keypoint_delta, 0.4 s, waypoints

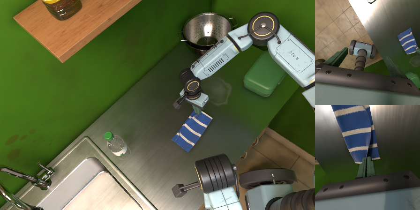R 30 952 504, 13 98 -12, -76 18 63, 2. L 38 724 124, 0 100 0, -1 0 100, 110. Camera 1910, -14 86 50, 99 16 0

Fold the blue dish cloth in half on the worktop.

R491513510504499497497501503 L500500500
